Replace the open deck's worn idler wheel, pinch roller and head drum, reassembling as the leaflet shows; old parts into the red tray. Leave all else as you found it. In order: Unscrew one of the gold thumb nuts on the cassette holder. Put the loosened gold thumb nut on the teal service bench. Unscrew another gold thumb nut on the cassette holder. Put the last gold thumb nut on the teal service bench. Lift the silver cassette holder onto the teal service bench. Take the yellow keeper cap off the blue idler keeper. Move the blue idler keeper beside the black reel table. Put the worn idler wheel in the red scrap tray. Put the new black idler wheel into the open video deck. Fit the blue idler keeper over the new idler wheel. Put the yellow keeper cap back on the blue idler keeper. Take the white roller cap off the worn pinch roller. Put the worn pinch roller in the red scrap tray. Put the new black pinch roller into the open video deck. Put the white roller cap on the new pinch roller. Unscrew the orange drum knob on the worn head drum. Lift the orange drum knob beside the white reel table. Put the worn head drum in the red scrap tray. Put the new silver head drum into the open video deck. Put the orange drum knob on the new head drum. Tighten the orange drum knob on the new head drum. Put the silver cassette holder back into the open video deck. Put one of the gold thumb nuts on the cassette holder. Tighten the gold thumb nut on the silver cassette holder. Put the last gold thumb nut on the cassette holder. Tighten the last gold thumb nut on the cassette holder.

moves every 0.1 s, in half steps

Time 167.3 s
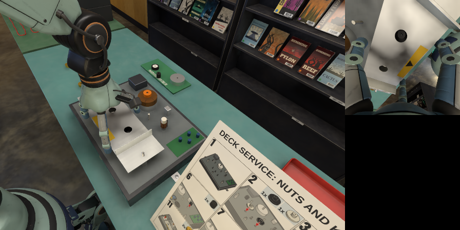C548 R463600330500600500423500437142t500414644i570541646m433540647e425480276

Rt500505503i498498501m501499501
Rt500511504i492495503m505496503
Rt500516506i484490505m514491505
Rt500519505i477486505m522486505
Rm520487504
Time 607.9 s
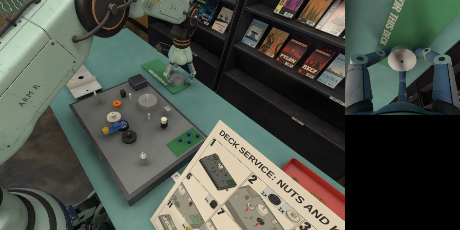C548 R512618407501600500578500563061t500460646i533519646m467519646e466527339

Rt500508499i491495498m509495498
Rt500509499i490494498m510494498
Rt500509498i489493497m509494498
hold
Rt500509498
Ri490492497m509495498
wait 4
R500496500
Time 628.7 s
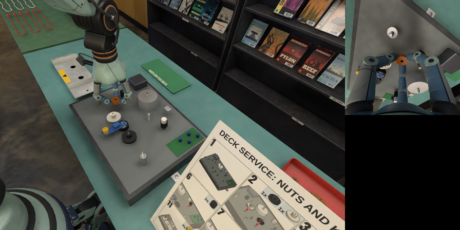C548 R461603357500600500577500563021t500480646i516509645m485509645e436484295

R500476498i497497498m503498499
R500472500
R500466500
R504466500
R512468503
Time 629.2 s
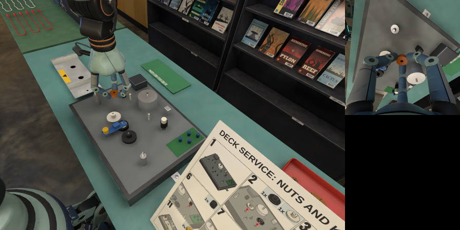C548 R461595356500600500577500563021t500480646i516509645m485509645e434482290

R524478504
R534488504498502502500
R538496505
R539500507500500500500
R538502505
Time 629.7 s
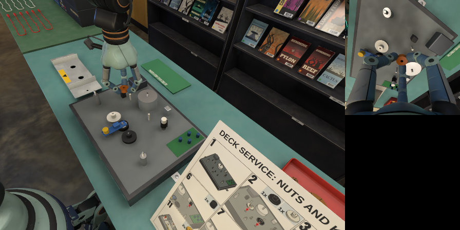C548 R470591358499600500578501563021t500480646i516509645m485509645e436483292

R538500503
R536498504
R536498504
R536500506
R534500506
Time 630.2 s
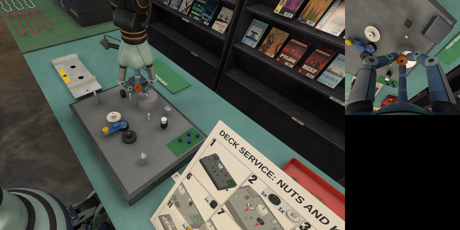C548 R480591359499600500578501563021t500480646i516509645m485509645e439485296

R530500504
R526500502
R516504503
R508510501
R504508500
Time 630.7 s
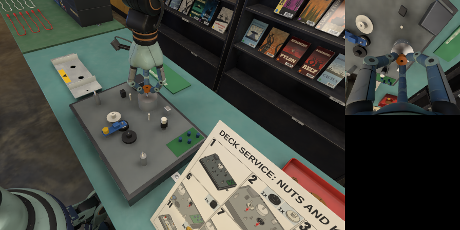C548 R486592360499600500578501563021t500480646i516509645m485509645e442486299

R502504500
R500502500
Ri496499499
hold
hold
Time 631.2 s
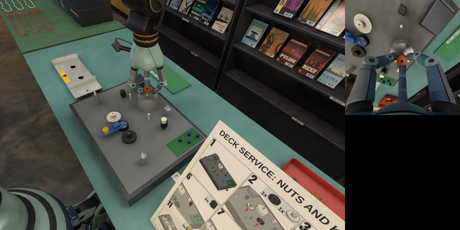C548 R486593360499600500578501563021t500480646i516509645m485509646e442486299

hold
R498502500
R498504500
hold
hold
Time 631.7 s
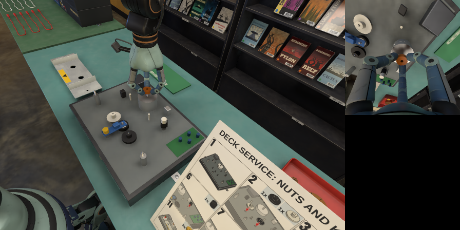C548 R486593360499600500578501563021t500480646i515509645m485509646e442487299

R500502500
R500504500
R500504500i497497498
R500504500
R500504500
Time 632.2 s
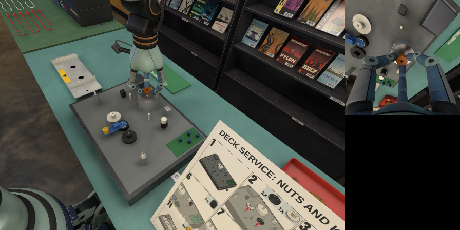C548 R486594360499600500578501563021t500480646i516509645m485509646e442487299

R500504500
R500504498
R500504498
R500504500
hold
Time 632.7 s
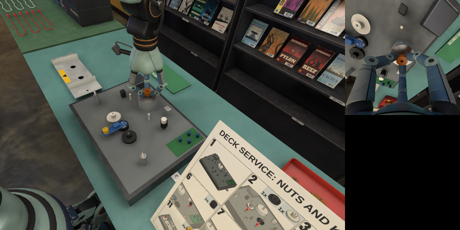C548 R486595359499600500578501563021t500480646i516509645m485509646e443487300

R500502500
R500502500
R500504500
R500504500
R500504500
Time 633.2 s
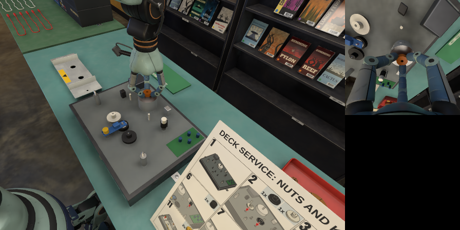C548 R486596360499600500578501563021t500480646i516509645m485509646e443487300

R500500500
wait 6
R500500500500504500500
R500500498500524500500
R500500498500550500500
R500500500500572500500
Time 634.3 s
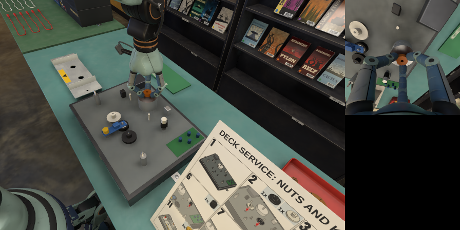C548 R486596359499600500588501547021t500480646i516509645m485510645e443487300

R500500500500588500500i496499499m502496499
R500500500500594500500
R500500500500596500500
R500500500500598500500m503496498
R500500502500598500500
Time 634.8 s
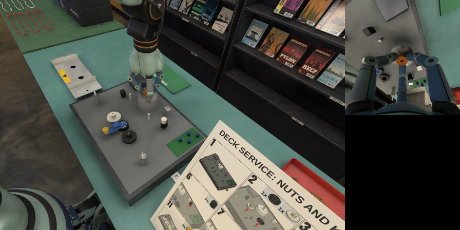C548 R486596359499600500593501463021t500480646i516509645m485509646e443487300

R500500502500598500500
R500500502500596500500
R500500502500596498500
R500500502500596498500
R500500502500596500500
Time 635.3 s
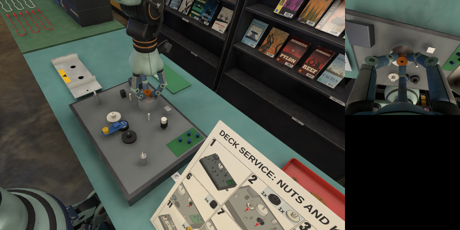C548 R486596359500600500528500404021t500481646i515509645m484509646e443487300

R500500502500594500500
R500500502500580500500
R500500502502564500500m505496497
R500500502500534500500
R502500502500510498500
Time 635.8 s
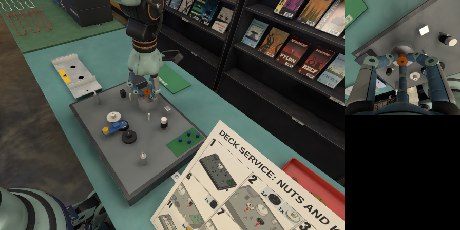C548 R485596359500600500464500407021t500481646i515510646m485510646e443487300

hold
Rm503495498
R502500502500500500500i498498499m503496499
Rt500501500i499499500m501499500
Rt500499500i501501500m499501500
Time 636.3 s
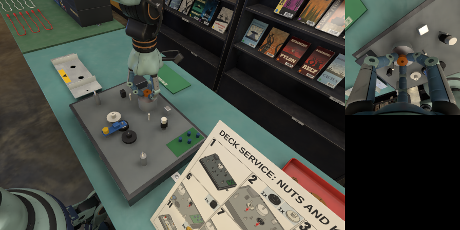C548 R486596359500600500463500407022t500481646i516510646m484510646e443487300

Rt500496500i503502500m497501500
hold
Rt500498500
Ri501500500
R500498500
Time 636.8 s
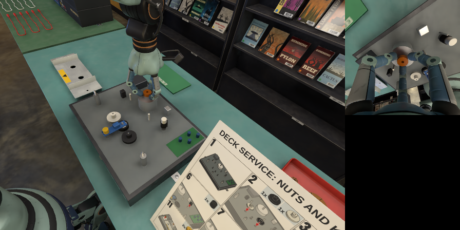C548 R486596360501600500463501407028t500478646i518512646m481512646e443487300

R500498498500494500500
R500498500500472500500t500499500i501500500m499500500
R500498500500446500500i502501500
R500500500500420500500t500498501i502501501m498501501
R500500500500402500500
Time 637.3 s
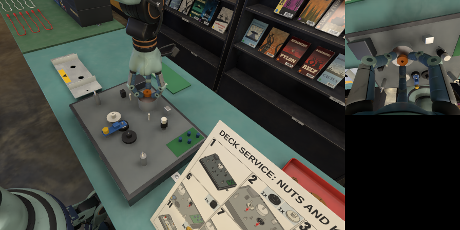C548 R486596360500600501510501401031t500476646i520512646m480512646e442487300

R500500500500394500500i501500501
R500500500500394500500m499500500
R500500500500392500500
R500500500500392500500
R500502500500390500500
